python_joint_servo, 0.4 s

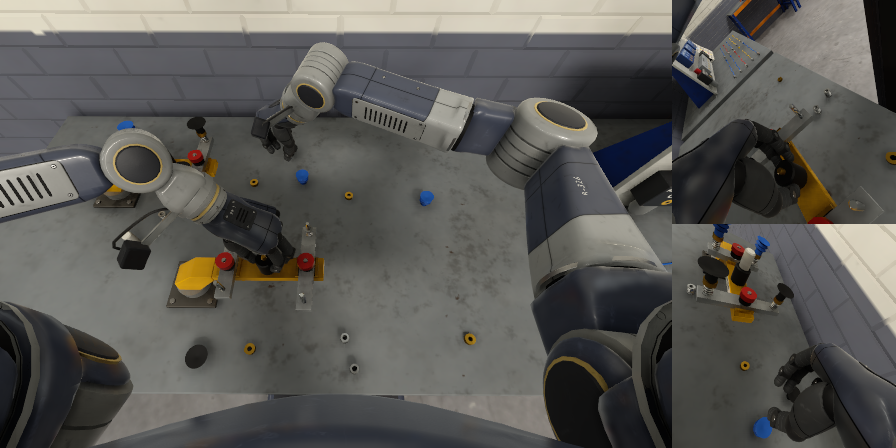R joints 6 81 -83 73 68 -58 19, 543 120 137, 0 1 -100, 65 76 1, 25, tips 15 27 124, 24 67 125, 6 67 125, -10 41 65, -21 39 59. L joints 65 96 -101 123 120 -54 -55, 293 124 134, -2 1 -100, 18 98 1, 25, tips 15 -27 124, 24 -66 125, 6 -67 125, -11 -43 56, -22 -42 51. Torso joints 611. Base. Head 0 60. Camera 100 1 595, 50 0 -87, 0 -100 0
right.servo_j([0.101, 1.412, -1.451, 1.266, 1.181, -1.010, 0.334])
right.gripper.move(0.025)
right.move_thumb(0.015, 0.027, 0.124)
right.move_index(0.024, 0.067, 0.125)
right.move_middle(0.006, 0.067, 0.125)
right.move_ring(-0.010, 0.041, 0.065)
right.move_little(-0.021, 0.039, 0.059)
left.servo_j([1.133, 1.676, -1.758, 2.150, 2.090, -0.940, -0.965])
left.gripper.move(0.025)
left.move_thumb(0.015, -0.027, 0.124)
left.move_index(0.024, -0.066, 0.125)
left.move_middle(0.006, -0.067, 0.125)
left.move_ring(-0.011, -0.043, 0.056)
left.move_little(-0.022, -0.042, 0.051)
torso.move(0.611)
base.move(0.000, 0.000, 0.000)
head.move(0.000, 1.048)

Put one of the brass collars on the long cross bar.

right.servo_j([-0.177, 1.321, -1.359, 0.769, 1.382, -0.897, -0.226])
right.move_ring(-0.010, 0.040, 0.066)
left.servo_j([1.135, 1.676, -1.757, 2.152, 2.090, -0.940, -0.965])
left.gripper.move(0.011)
left.move_thumb(0.015, -0.037, 0.122)
left.move_index(0.023, -0.062, 0.124)
left.move_middle(0.006, -0.062, 0.123)
left.move_ring(-0.011, -0.043, 0.055)
left.move_little(-0.022, -0.041, 0.051)
